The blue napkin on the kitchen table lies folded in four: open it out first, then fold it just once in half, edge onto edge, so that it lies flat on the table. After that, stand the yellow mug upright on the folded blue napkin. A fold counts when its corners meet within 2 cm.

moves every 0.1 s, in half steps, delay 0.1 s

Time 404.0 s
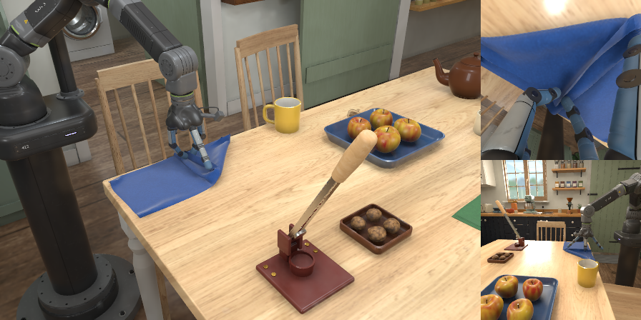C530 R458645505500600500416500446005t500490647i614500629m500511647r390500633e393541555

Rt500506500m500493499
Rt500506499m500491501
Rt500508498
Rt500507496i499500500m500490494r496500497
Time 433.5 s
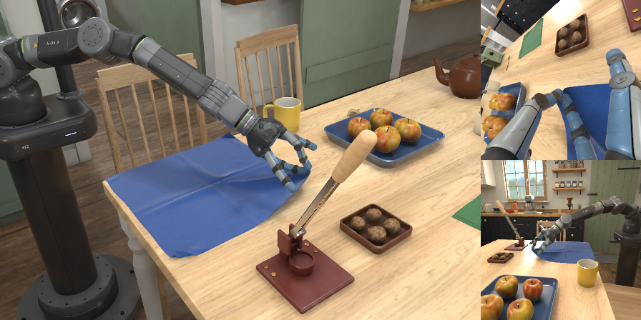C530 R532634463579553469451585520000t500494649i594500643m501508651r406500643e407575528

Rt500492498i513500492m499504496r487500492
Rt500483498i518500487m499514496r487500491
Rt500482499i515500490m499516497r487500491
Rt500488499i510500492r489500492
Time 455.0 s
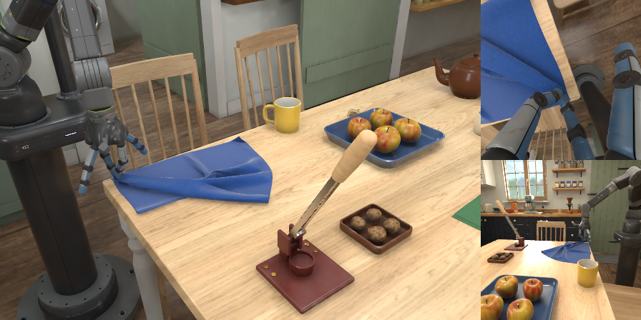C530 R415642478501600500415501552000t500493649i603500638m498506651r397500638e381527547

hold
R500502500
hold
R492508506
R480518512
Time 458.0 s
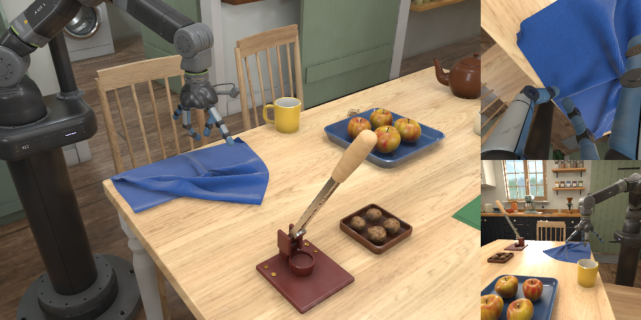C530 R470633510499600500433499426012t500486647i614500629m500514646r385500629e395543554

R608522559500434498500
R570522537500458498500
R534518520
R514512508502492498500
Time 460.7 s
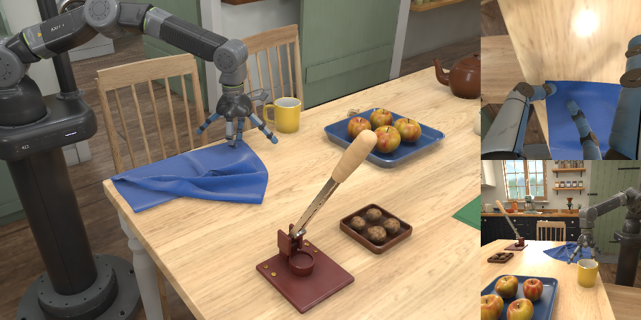C530 R490647525501600503469503405029t500478647i614500629m501523646r385500629e405562553

R498504520t500496500m498508501
R496504518t500496500m498507501
R496504518t500496500m498507501
R496504518t500497500
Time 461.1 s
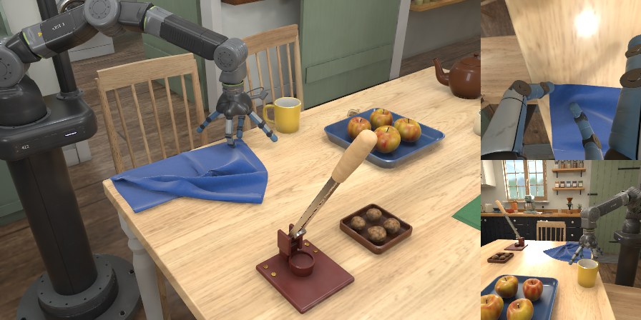C530 R490647528501600502469503405041t500474647i614500629m501530646r385500629e405562554

R498504520t500496500m497506501
R498504520
R498504520m497503501
Rm498500501
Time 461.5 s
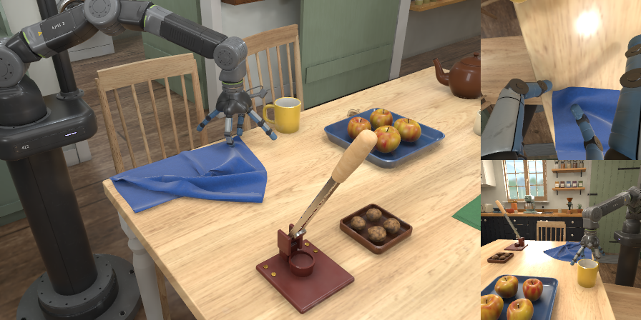C530 R490647531501600502469502405051t500469647i614500629m500536647r385500629e404561556

R498502510m498499501
R498492506m499497500
R498478502m499497500
R498450496m500496500
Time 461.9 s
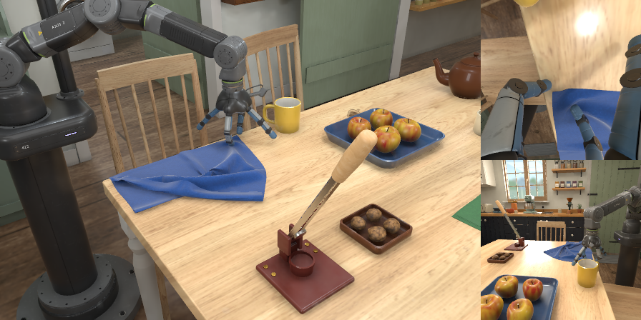C530 R489647532501600502469502405051t500469647i614500629m499536647r385500629e404561557

R498426490m501497500
R498434490
R500456492
R500480496m501499500
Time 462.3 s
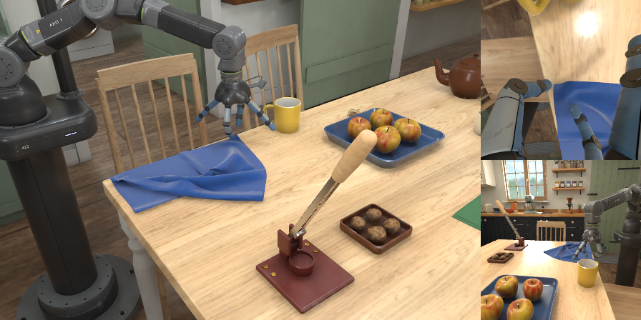C530 R489638532501600503469503405048t500469647i614500629m499532647r385500629e403557556

hold
hold
hold
R516498470498528492500
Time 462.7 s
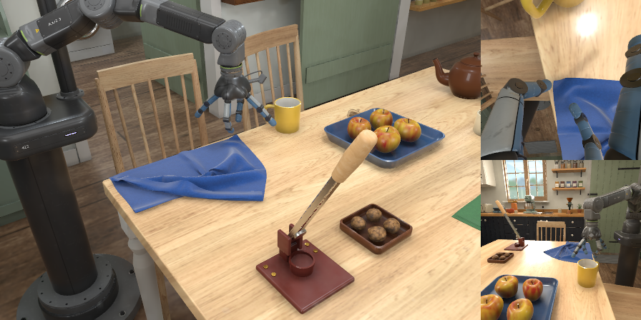C530 R489636531501600503469503405047t500469647i614500629m500532647r385500629e402556556

R532494440496554482500
R545492412498578474500
R551490400500588468500
R553490396504592466500
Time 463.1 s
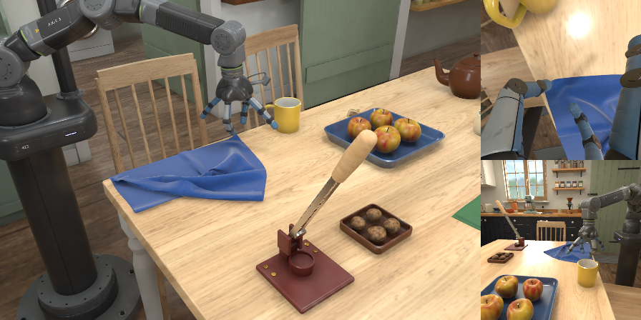C530 R493635525507600501451504413047t500469647i614500629m500532647r385500629e403557554

R555490396508594464500
R555490394512594464500
R555494396514590462500
R549506400514580464500
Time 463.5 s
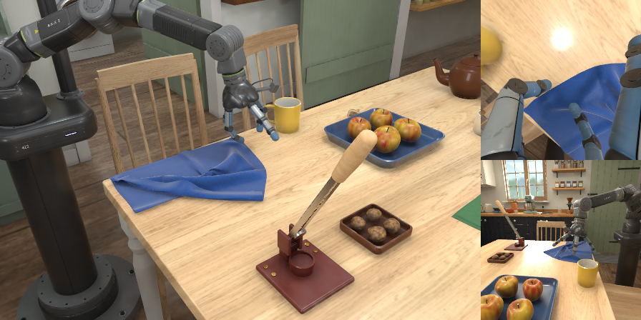C530 R501634510524597496418518445047t500469647i614500629m500532647r385500629e404559550

R543526414514566470500
R529548434510544478500
R520560454506526488500
R510560474
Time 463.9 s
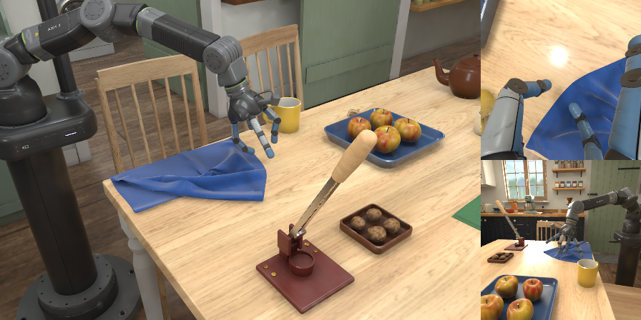C530 R508636496537593491408534480047t500469647i614500629m500532647r385500629e406563544

R504550486
R502532496
hold
R500508500
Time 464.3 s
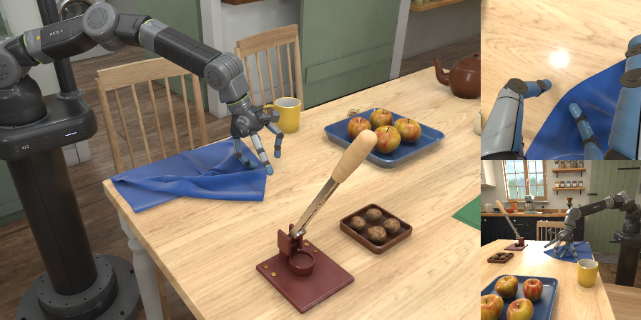C530 R509644492538592490408537485047t500469647i614500629m500532647r385500629e407568542

hold
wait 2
R508504506m500503501
R514504510
R524504516
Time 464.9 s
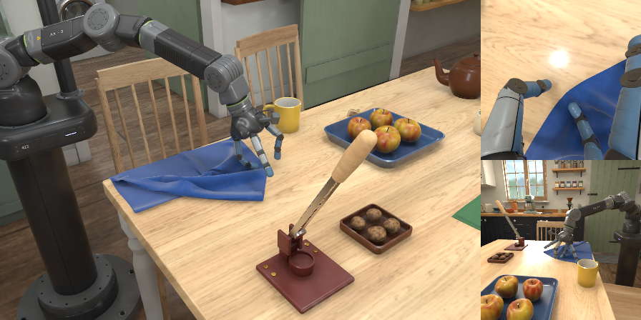C530 R509645492538592490408537485045t500469647i614500629m500530646r385500629e407568542

R532504520m499504501
R538504524m498504501
R538504524
R532504520
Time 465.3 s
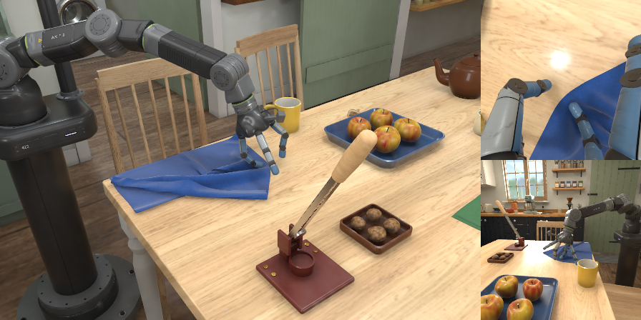C530 R513645495538592490408537485046t500469647i614500629m501531646r385500629e408572540

R524504516
Rm497503501
R506502506
R504490504
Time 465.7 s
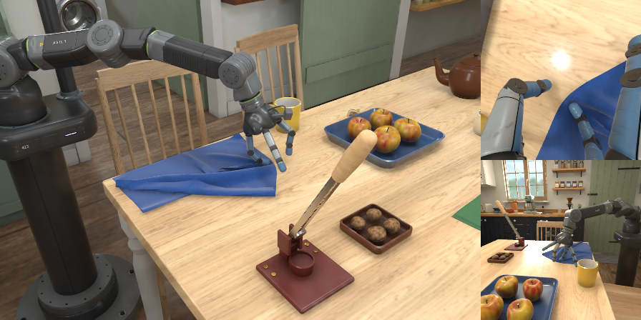C530 R518645497538592490408536485046t500469647i614500629m501531646r385500629e409578537

R502470502m497503502
R500436500
R496408494m501500500
R494418496m502498499
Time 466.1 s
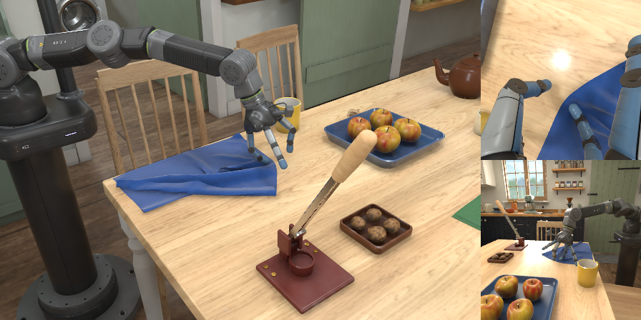C530 R518642498538592490408537485049t500469647i614500629m498534648r385500629e409577537

R494446496
R496476498
hold
Rm500499500
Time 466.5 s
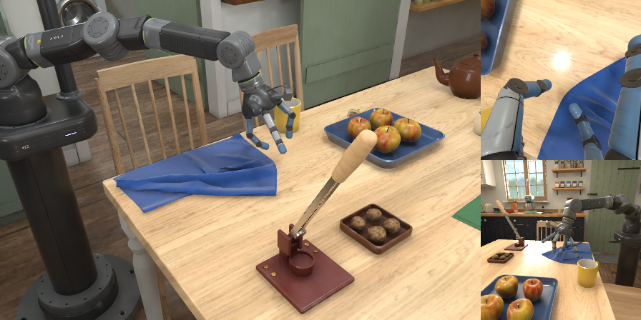C530 R517632497538592490408537485048t500469647i614500629m500532647r385500629e408572537

hold
hold
Rt500492503i496500503m500507502r504500504
Rt500475505i488500510m500525505r513500510
Rt500458503i478500514m500543502r522500515
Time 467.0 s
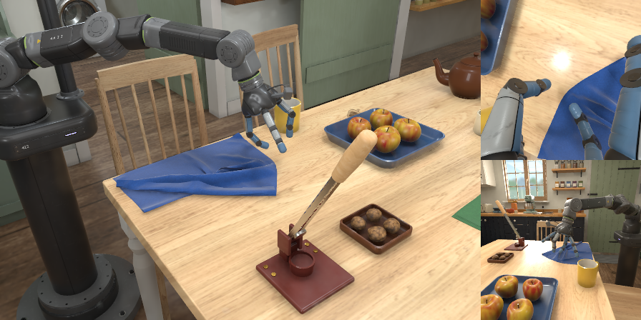C530 R517631497538592490408537485054t500465648i612500631m500535648r387500630e408572536

Rt500458498i476500514m500546497r525500514
Rt500467495i481500510m500534495r518500510
Rt500483496i490500504m500518496r510500505
Rt500493498r504500502
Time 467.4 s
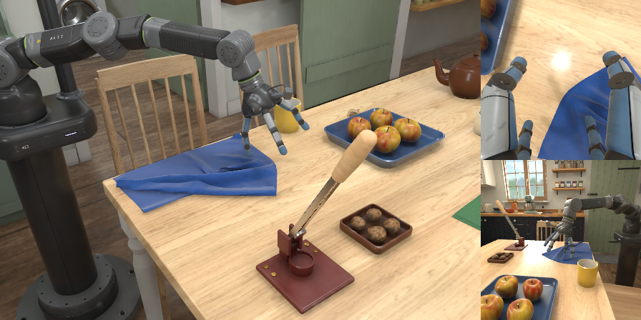C530 R517631497538592490408537485149t500417648i589500646m500582648r411500646e408572536

hold
R500500496500498498500t500506500i497500500m500498500r504500500
R498500478494486496500t500512500i492500500m500492500r509500500
R496498458488474494500t500512500i488500500m500489500r511500500
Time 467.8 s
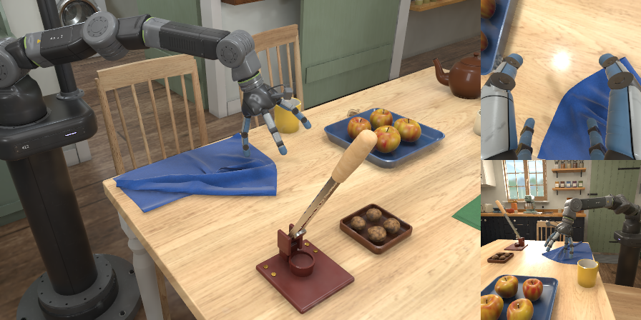C530 R517631497539592490408537485150t500417647i584500647m500585647r416500647e408572536

R494498438484462494500t500509500i488500500m500489500r511500500
R493498428480458492500t500506500i489500500m500490500r511500500
R493496424478456492500t500505500i489500500m500489500r511500500
R491498424478456492500t500504500i488500500m500489500r511500500
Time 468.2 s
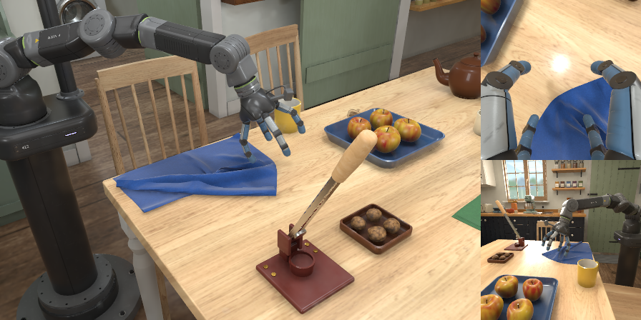C530 R516631488543590490414538466125t500430647i570500647m500571647r430500647e407570535

R491498422476456492500t500505500i489500500m500490500r511500500
R491498422476456490500t500506500i488500500m500489500r511500500
R491496422476456490500t500508500i488500500m500489500r511500500
R491496424476456490500t500508500i488500500m500489500r511500500
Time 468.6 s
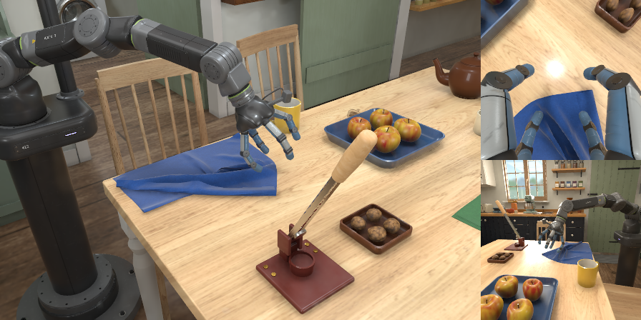C530 R515631477549586490426536443106t500436647i556500647m500558647r443500647e406569530

R493498430478462492500t500509500i488500500m500489500r511500500
R496500442480468494500t500509500i488500500m500488500r512500500
R498504458486480496500t500508500i488500500m500488500r512500500
R500504470492488496500t500510500i488500500m500487500r513500500
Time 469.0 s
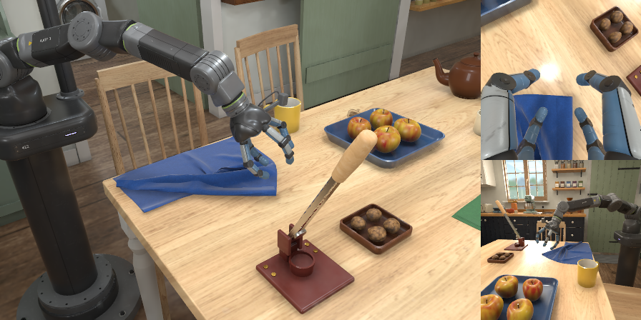C530 R515630467554583491440531426082t500447647i542500647m500545647r456500647e404569523

R500504480t500512499i487500499m500487499r513500499
R502504486498498498500t500513499i494500499m500487499r511500499
R502506488t500513500i495500500m500494500r506500500
R502506490t500512500i497500500m500495500r504500500
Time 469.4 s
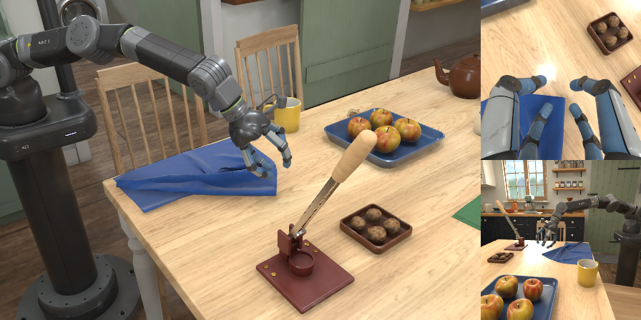C530 R515631464556582491443530423054t500461647i530500646m500531647r469500646e404570520

R500506490t500503499i496500499m500495499r505500499
Rt500513494i478500491m500478491r522500491
Rt500504500i499500500m500499500r501500500
R500500500t500512497i487500495m500487495r513500495
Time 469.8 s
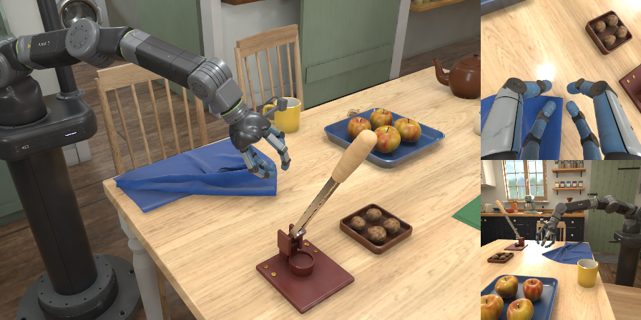C530 R515631463556582490443530423030t500473644i519500643m500519643r481500643e403572519

Rt500495503i510500504m500511504r489500504
Rt500499500i502500501m500503501r497500501
Rt500496503i510500504m500510504r490500504
Rt500499501
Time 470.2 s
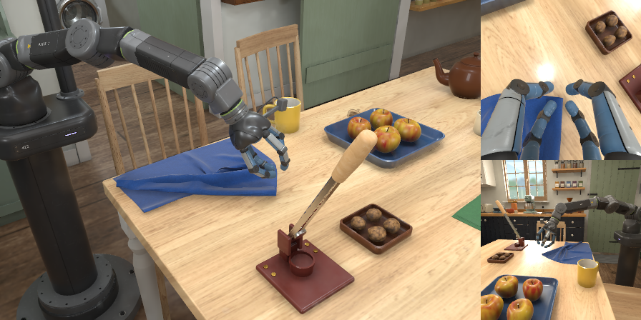C530 R515631463556582490443530423034t500473645i522500645m500523645r477500645e403572519

R500502500t500496501i508500501m500507501r492500501
R502508502t500493500i509500500m500509500r491500500
R502518502i507500500
R502528504
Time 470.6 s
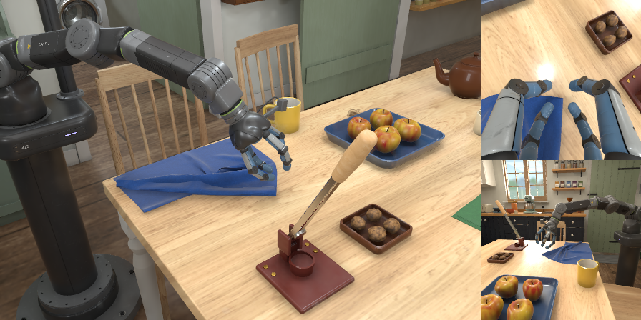C530 R515632463556582490443530423046t500468647i531500646m500531646r469500646e403572519

R502536504
R502538506
R502536504
R502524504
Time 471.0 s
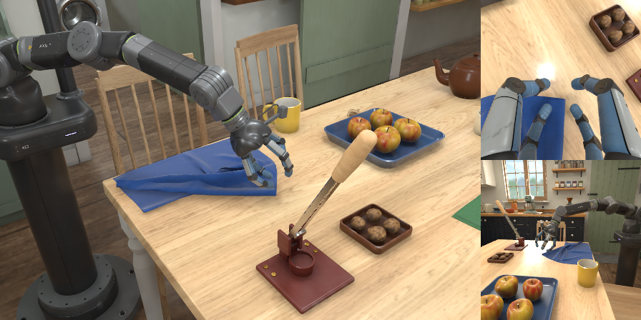C530 R515637463556582491443530423052t500466647i534500646m500534646r466500646e404574519

hold
hold
R500502500
hold
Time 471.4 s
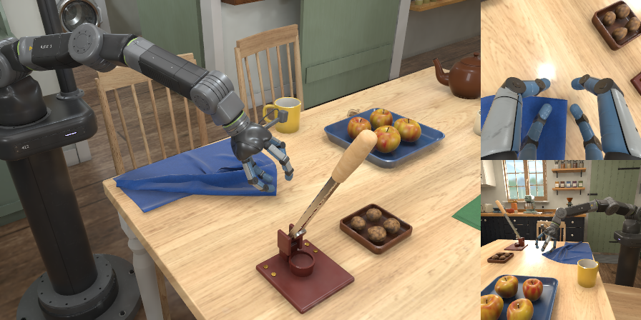C530 R515639464556582491443530423052t500466647i534500646m500534646r466500646e404575519

hold
R502508498
R502516498
R502522498
R502522498
R502518498
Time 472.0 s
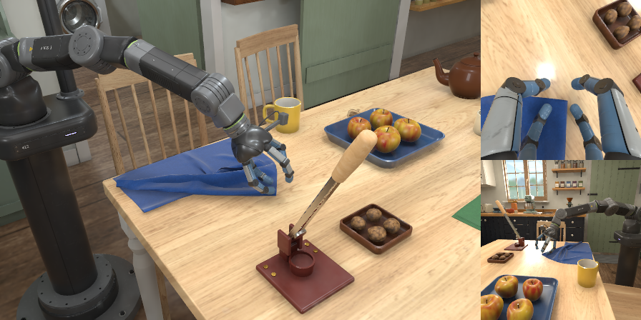C530 R516641463556582490443530423052t500466647i534500646m500534646r466500646e404576519

R502514498
hold
hold
hold
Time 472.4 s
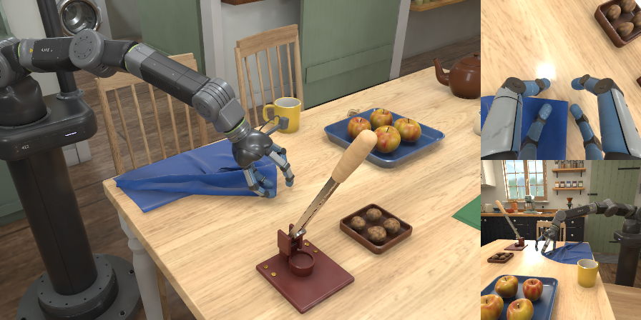C530 R516643463556582491443530423052t500466647i534500646m500534646r466500646e404578518

R504504496504500502500
R504506496508500504500t500502500i499500500m500498500r501500500
R500508498t500503499i496500499m500496499r503500499
R498508502506500504500t500502500i499500500m500498500r501500500
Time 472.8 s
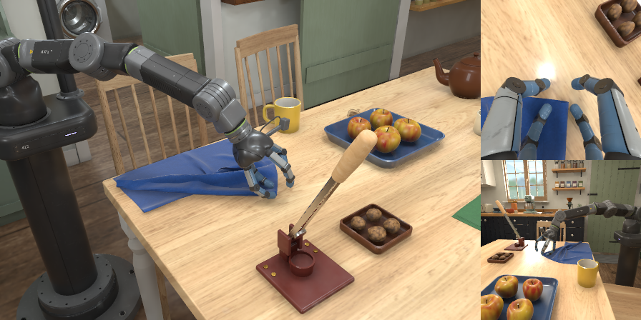C530 R516643463555583492443530424052t500466647i534500646m500534646r466500646e404581516

R496506506t500501500i498500500m500498500r501501501
R496504504t500504499i495500499m500495499r504501500
R496504504t500503500i496500500m500497500r501501501
R496504504m500497499r500501500
